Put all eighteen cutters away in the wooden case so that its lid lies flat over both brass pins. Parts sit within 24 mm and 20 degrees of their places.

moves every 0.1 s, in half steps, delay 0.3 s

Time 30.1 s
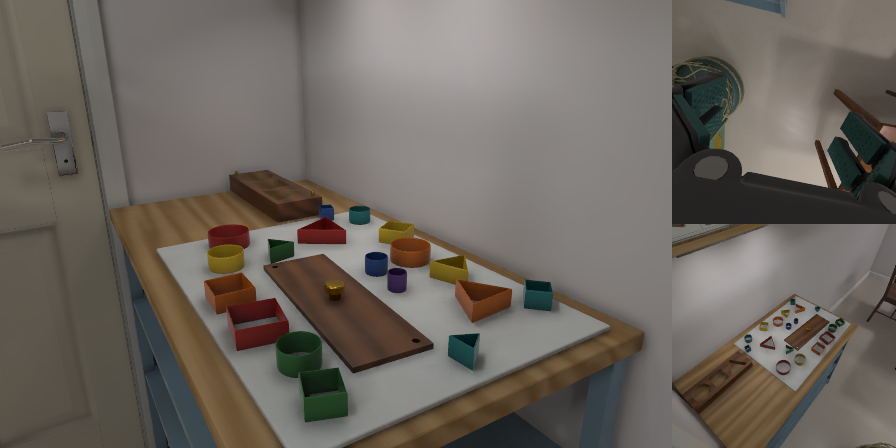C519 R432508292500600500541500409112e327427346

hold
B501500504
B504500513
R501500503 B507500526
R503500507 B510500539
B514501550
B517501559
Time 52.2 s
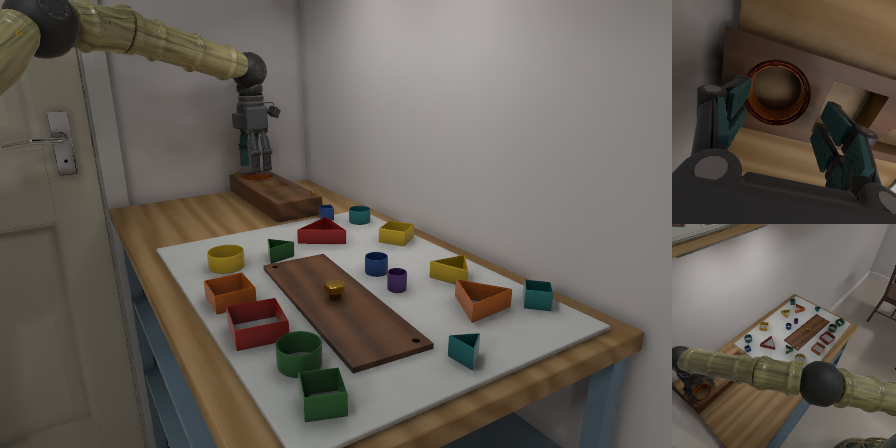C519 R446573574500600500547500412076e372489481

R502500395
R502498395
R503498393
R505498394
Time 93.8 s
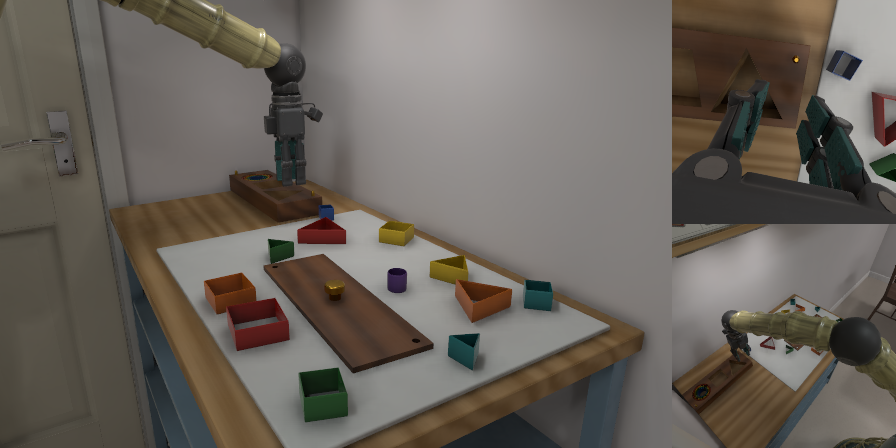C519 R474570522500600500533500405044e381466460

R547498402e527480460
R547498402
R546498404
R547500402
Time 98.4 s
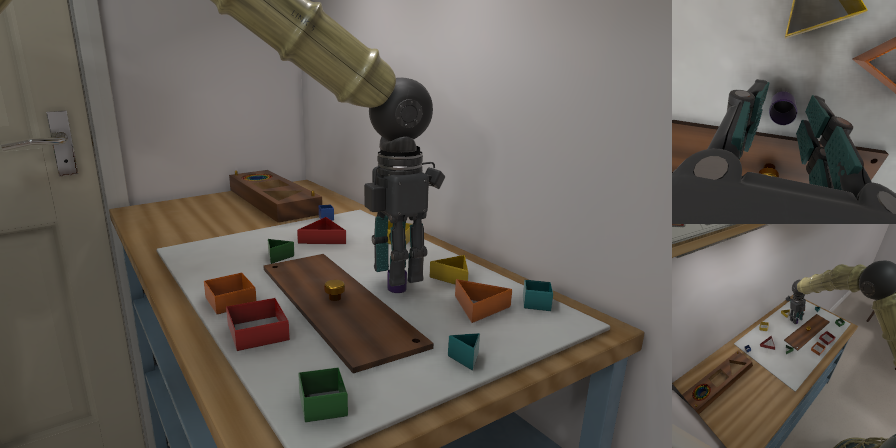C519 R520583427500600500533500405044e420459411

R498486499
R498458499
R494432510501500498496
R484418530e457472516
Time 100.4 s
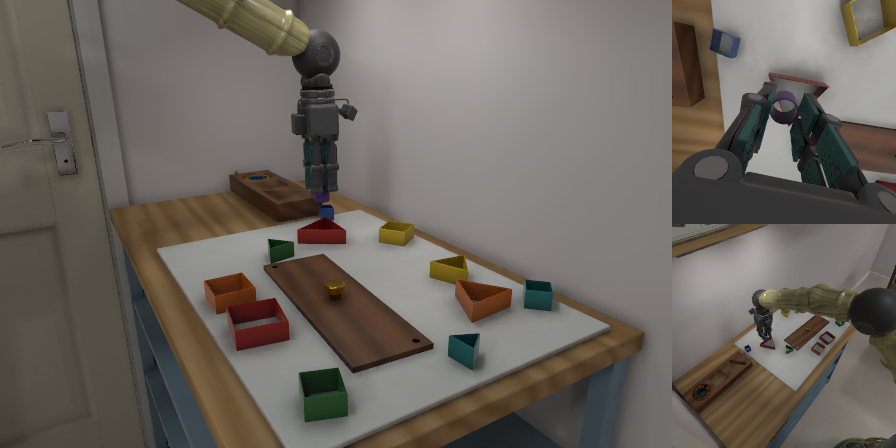C519 R489565491501600500532500405028e389456444

R452500595
R455500594
R453500593e476532546
R452500595
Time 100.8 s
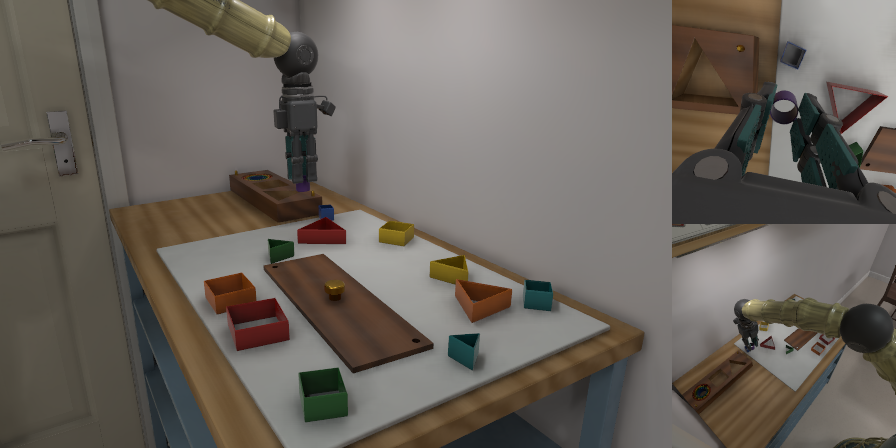C519 R478565512501600500532500405028e383461454

R452500595
R455500594
R455500594
R452500595
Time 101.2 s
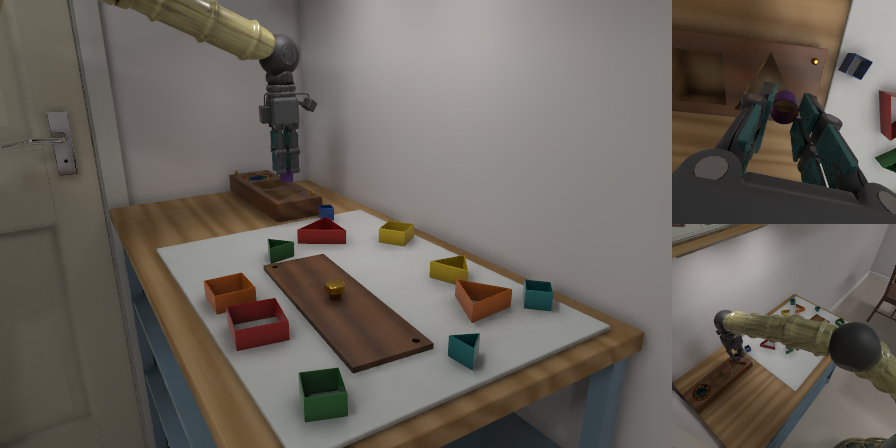C519 R468565533501600500532500405028e377468464

R452500595
R453502593
R456506588
R461510577
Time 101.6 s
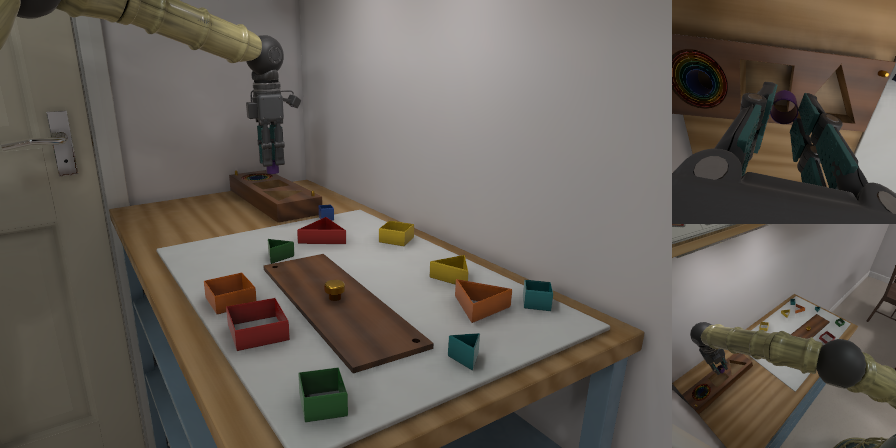C519 R458565555501600500532499405028e374477472

R471514557
R483518534502500501500
R492516516
hold
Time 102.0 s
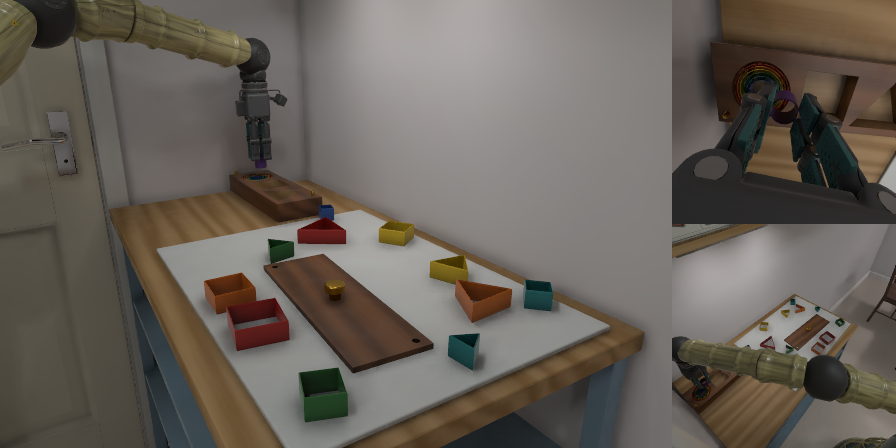C519 R448566574501600499532499405028e374489480

hold
hold
hold
R497512498e491506506
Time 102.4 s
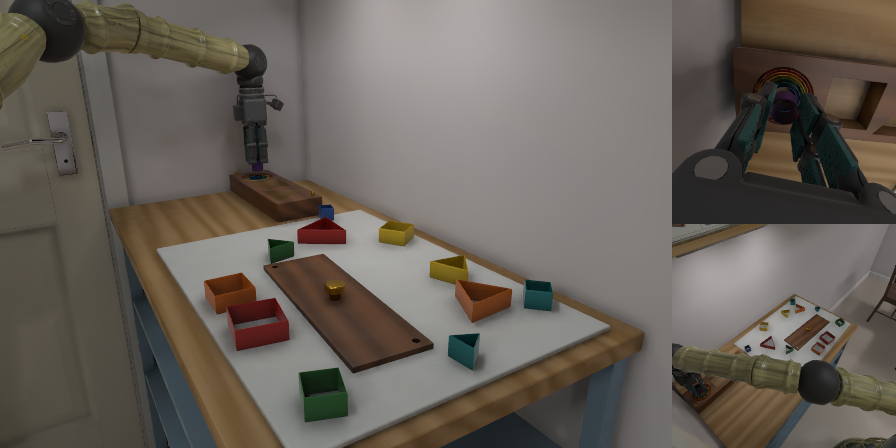C519 R446570579500600500532500405028e375493483

R493526496
R494532499
R498528499
R501528498
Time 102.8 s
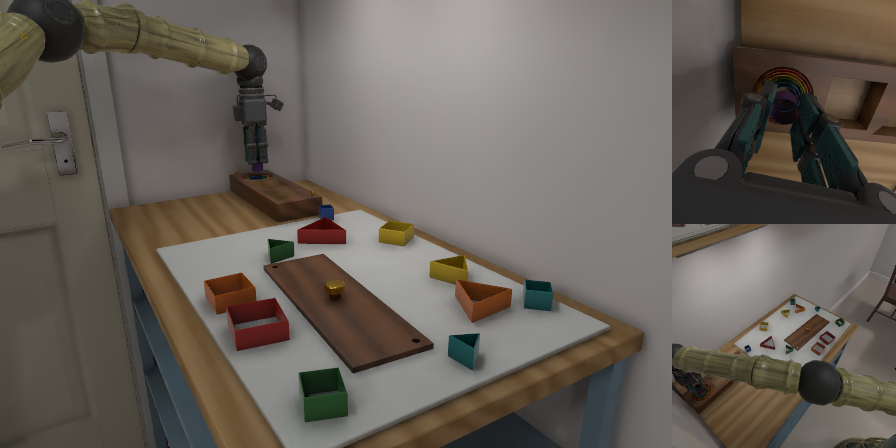C519 R446570579500600500532500405028e374493483

R500524500
R500514500
hold
hold
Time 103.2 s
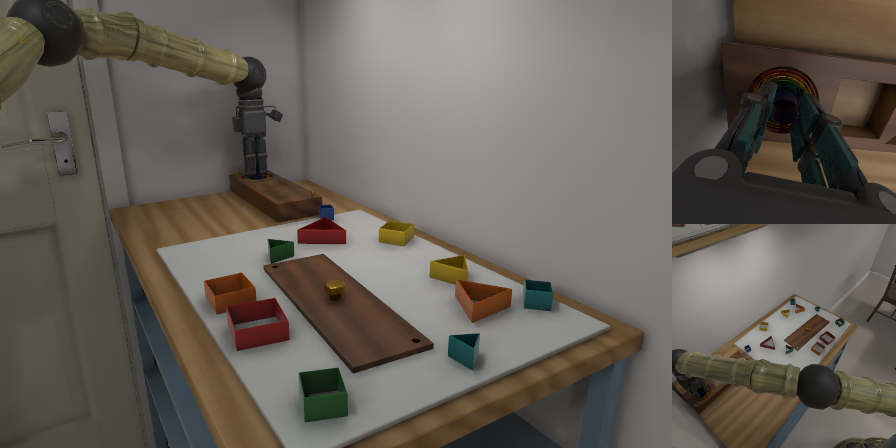C519 R445577578500600500532500405028e373495484

hold
R500498500500500500540
R498498499500500500540
R498500499500500500540
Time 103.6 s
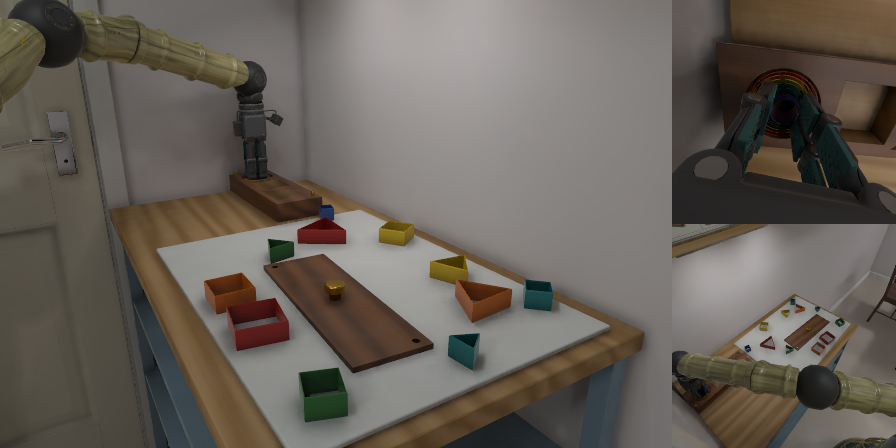C519 R445579578500600500532500405028e374495484

R499500502500500500537
hold
hold
R499496497
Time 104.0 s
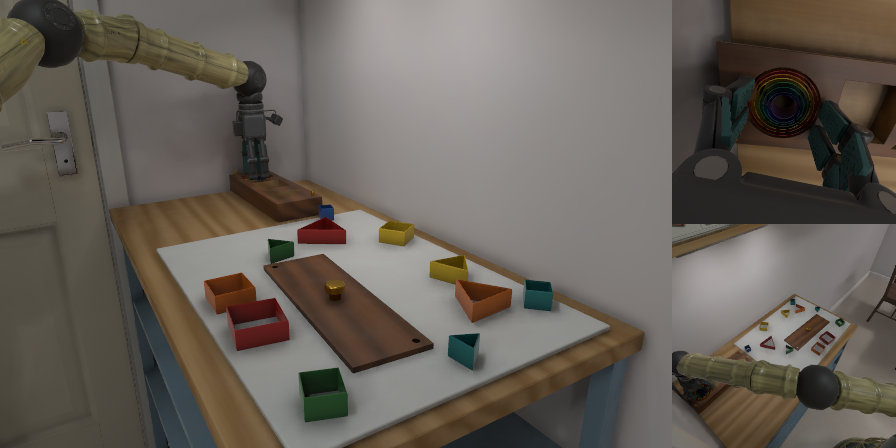C519 R445579578500600500532500405075e373495484

R504476490
R509458478
R527464446500494500500
R540482417500488500500
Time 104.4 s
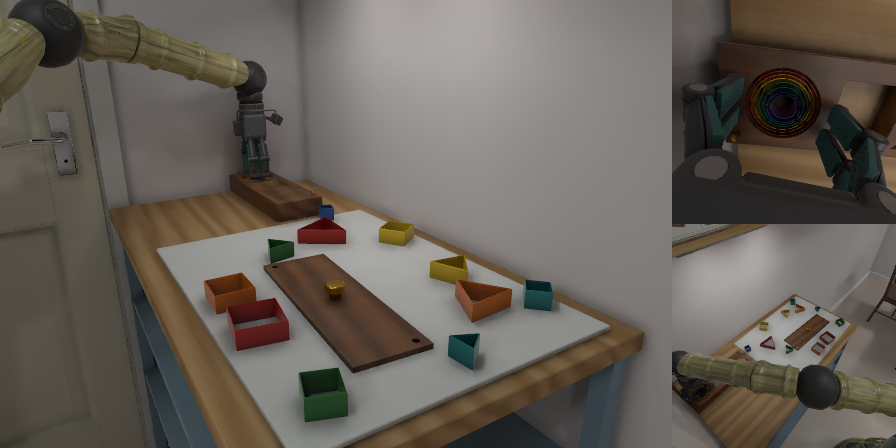C519 R445579578500600500532500405088e373495484

R548492405500484500500
R546496404498480499500e510446461
R545498406497480501500e513452461
R545498406497480501500e519456458
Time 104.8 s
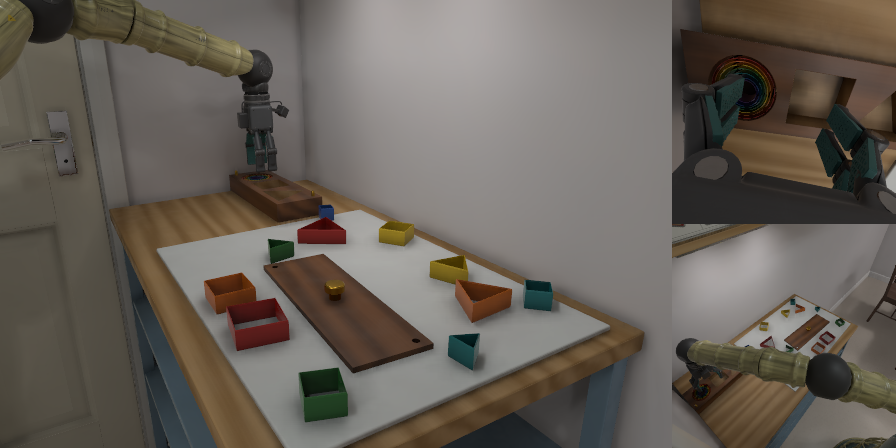C519 R452572564500600501538501408088e374485478

R549498403498482499500
R549498403500482500500
R546498404500480500500
R546498404498480499500
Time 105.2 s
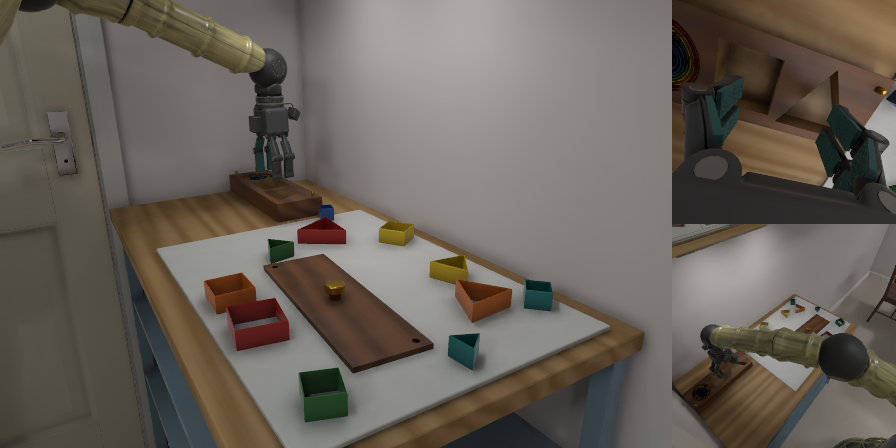C519 R462572543500600500552500415088e377474469

R546498404498482499500
R547498407498482499500
R548498405497480501500e534476450
R546500404497480501500e535478449
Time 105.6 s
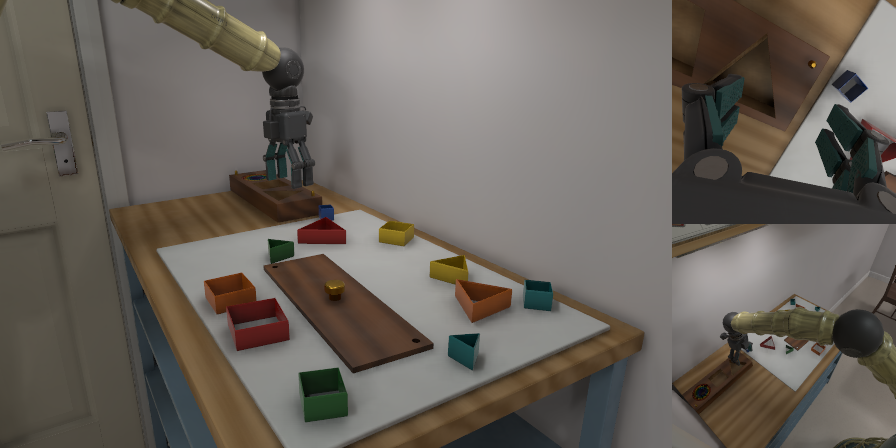C519 R473572522500600501564500423088e384464457

R545500406500482500500e536478442
R545502406500482500500
R540508417498484499500
R533518433498490499500
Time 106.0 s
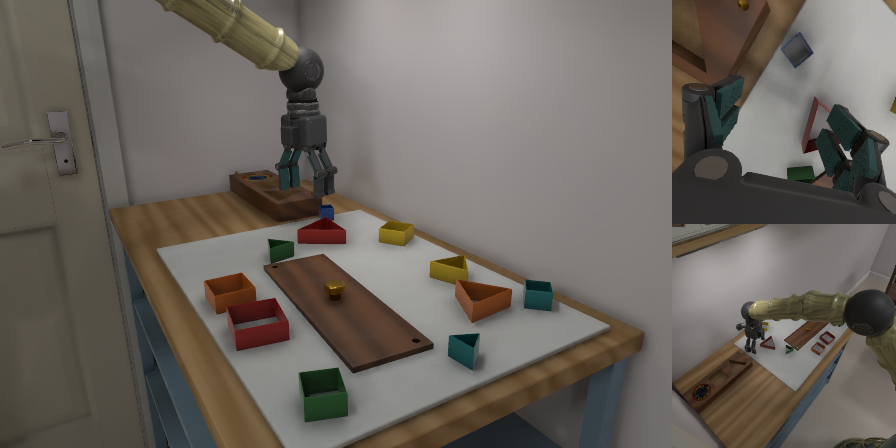C519 R483572501500600500575500434088e392458444

R521524459
R508524479
R503514492
hold
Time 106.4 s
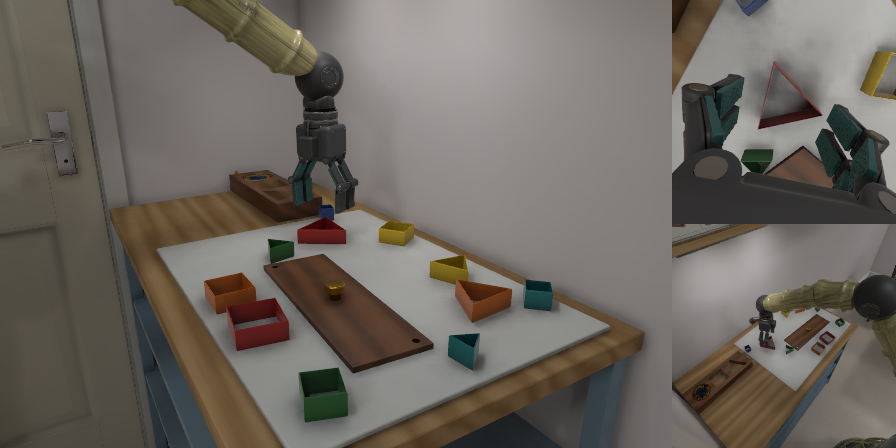C519 R491575484500600500581500442088e400455433

R499498502500498500500
R499498502
hold
R498502499
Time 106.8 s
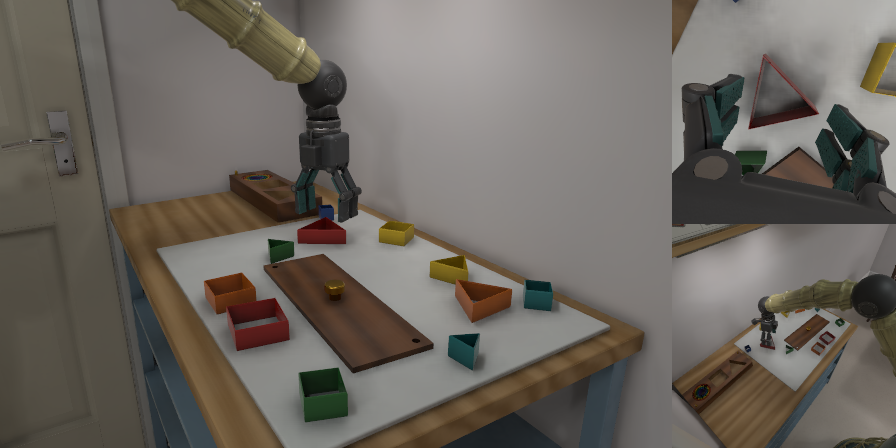C519 R492578482500600500581500442088e403456432

R498512499
R500526500
R500530500
R500526500
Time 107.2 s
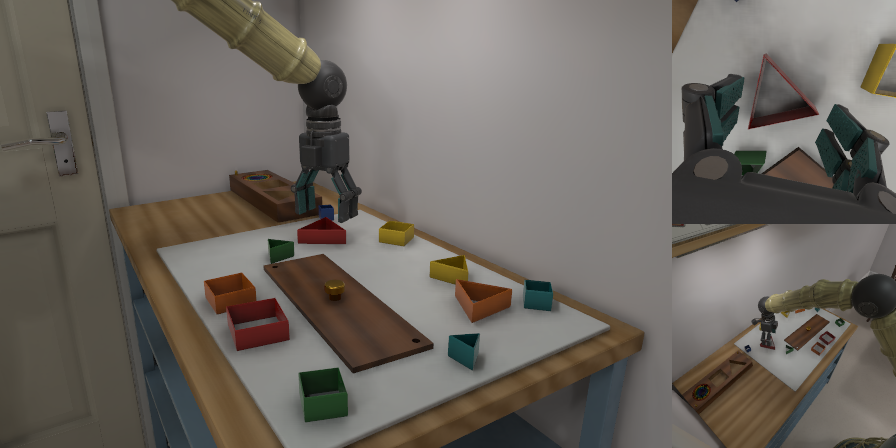C519 R492578482500600500582500442088e403456432

hold
R498504499
hold
hold
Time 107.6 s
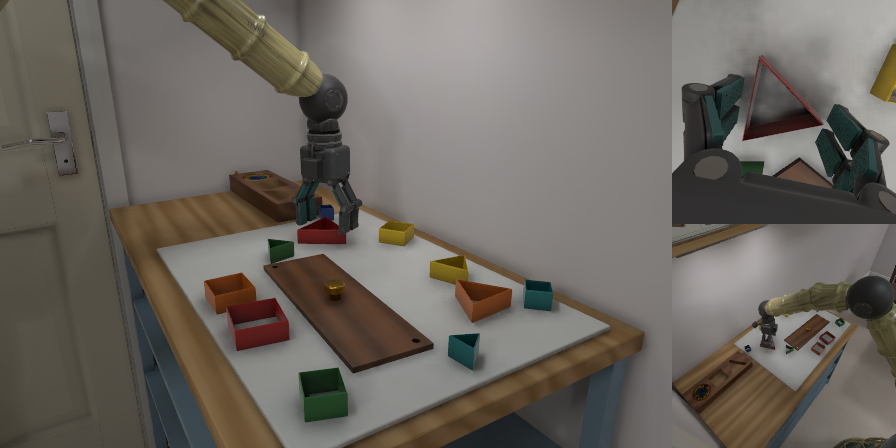C519 R492584482500600500582500442088e405458433

R500498500500500500480
hold
hold
hold
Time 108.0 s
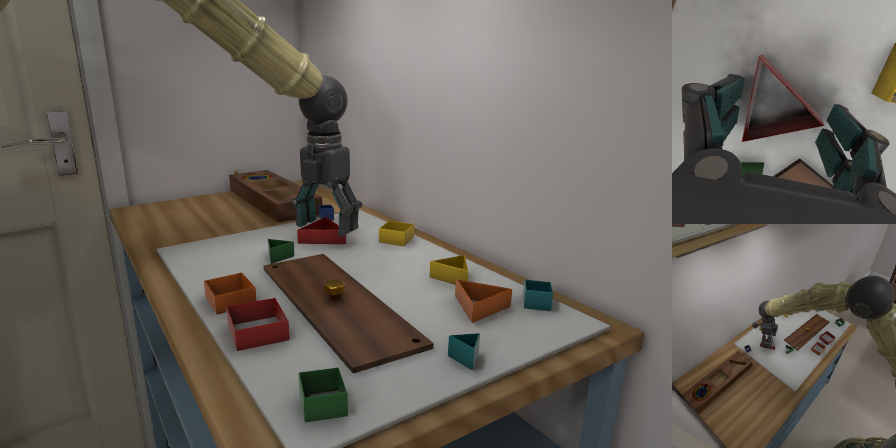C519 R492584482500600500582500442088e405458433

R499496502
R499474502500500500496
R496448502500502500500
R490430512500508500500
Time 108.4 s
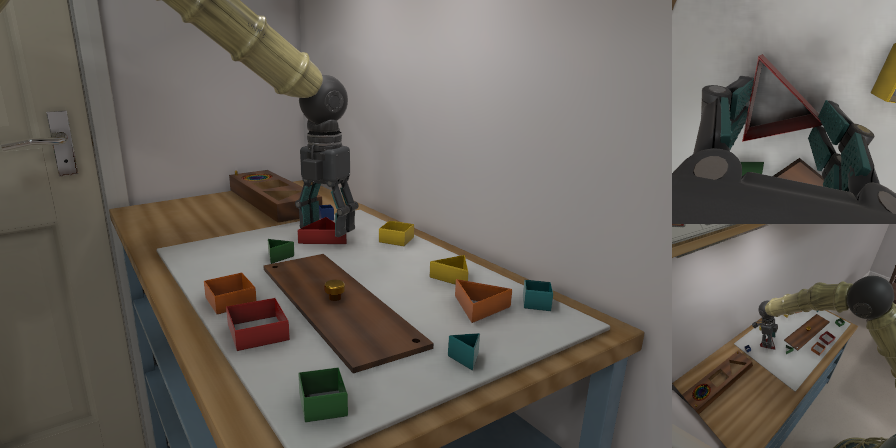C519 R492584482500600500582500442072e405458433

R485426528500516500500
R477444544498524499500e453494534
R472470553500532500500e455504550
R470488559500534500500
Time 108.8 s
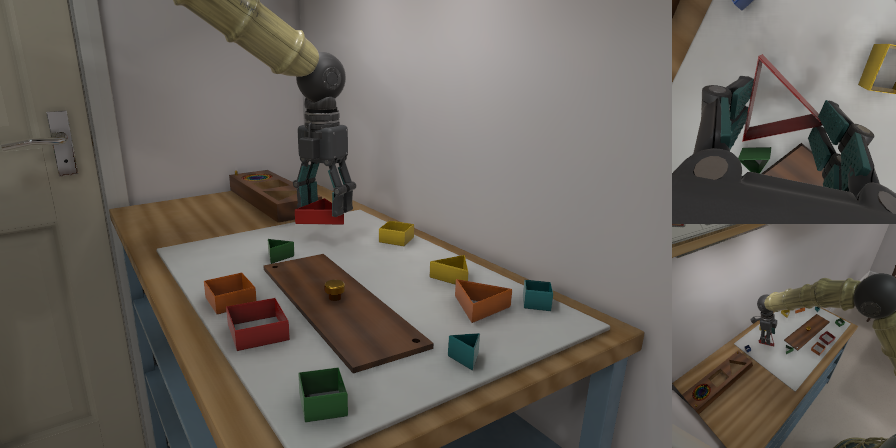C519 R491573484500600500579500439072e401455432

R470496559500534500500
R468500558500534500500
R468500558500534500500
R470498559500536500500
